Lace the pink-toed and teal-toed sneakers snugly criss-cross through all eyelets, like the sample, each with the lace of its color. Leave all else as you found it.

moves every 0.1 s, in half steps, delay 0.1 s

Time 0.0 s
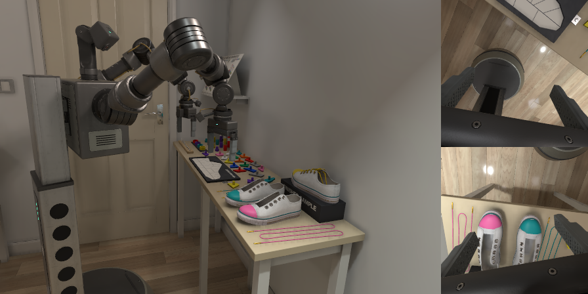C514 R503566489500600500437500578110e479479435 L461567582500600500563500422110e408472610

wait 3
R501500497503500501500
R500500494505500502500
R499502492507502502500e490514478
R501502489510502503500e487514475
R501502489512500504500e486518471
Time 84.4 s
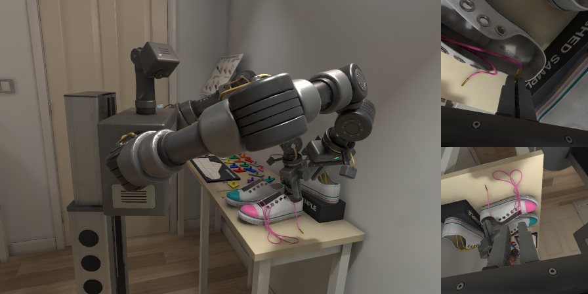C514 R562561427481582555406500467012e518510356 L576602487525596508573475564003e526507527

L494542415477534508500
L477546415468536511500
L465534417467546514500
R499498503 L455520416467558515500
L449512414467562514500
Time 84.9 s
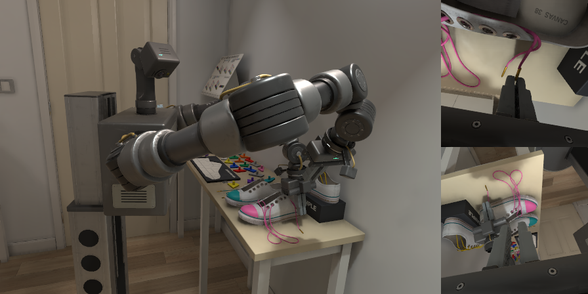C514 R562561427481582555406500467012e518510356 L574610467516598486593490536003e531517526

L449510414463564510500
L452512421464562506500
L467518458476546504500
L485526499494526500500
L500534530508510497500
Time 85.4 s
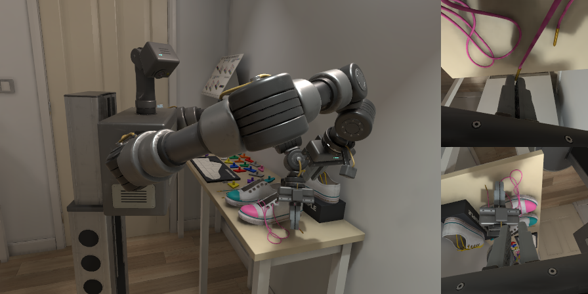C514 R562561427481582555406500467012e518510356 L563614449495591458599500488003e534525529

L503536539514504497500
L502534531514502497500
L501526516510500499510
L502516506
hold
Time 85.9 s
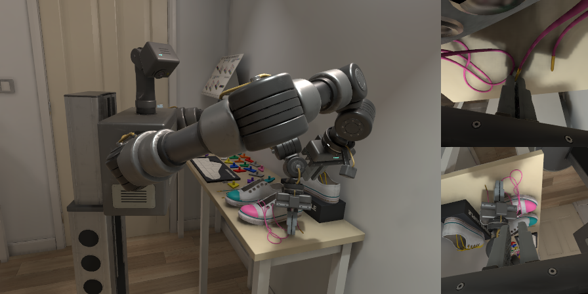C514 R562561427481582555406500467012e518510356 L563621455494594465598500483003e534527528

hold
L498498501
L500488500
L501474504504498501500
L512462517513488502500
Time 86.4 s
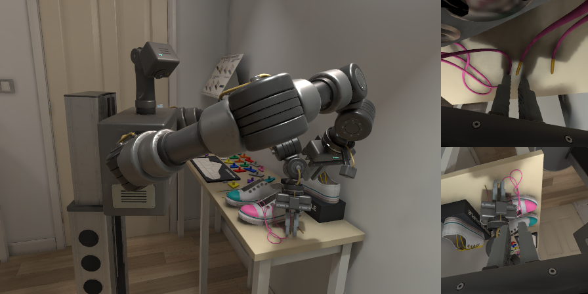C514 R562561427481582555406500467012e518510356 L563621456494594466599500483013e534527528

L522458533524474502500
L537470553537458502500
L545484563547450501500e481488432
L540494556542456498500e488510432
L526496538529470499500e493518454
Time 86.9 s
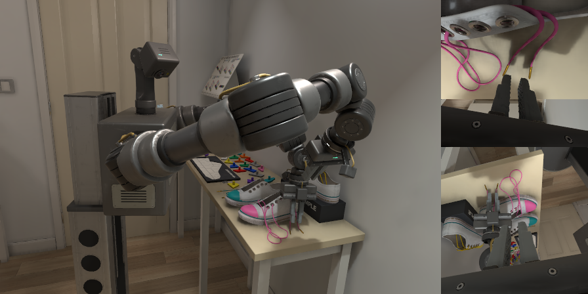C514 R561561427481582555406500467012e518510357 L569614465498599487600503508013e531521519

L512498521515484499500
hold
hold
hold
hold
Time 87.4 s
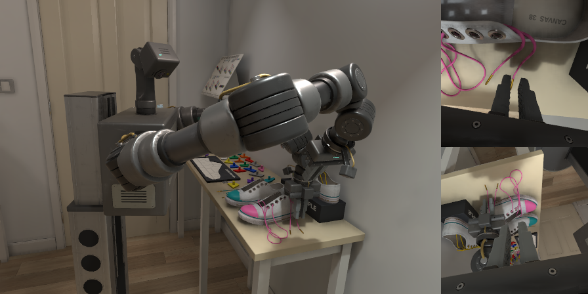C514 R562561427481582555406500467012e518510357 L573613470500600500598500522013e530523513

hold
hold
hold
hold
hold
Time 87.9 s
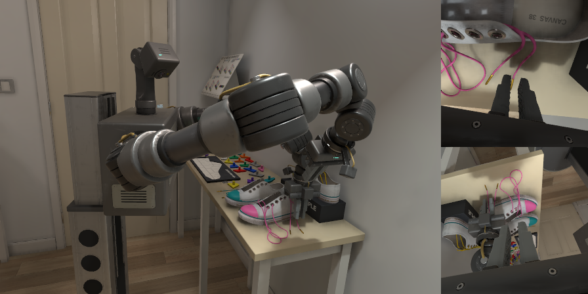C514 R562561427481582555406500467012e518510357 L573613470500600500598500522013e530523513

hold
hold
hold
hold
hold
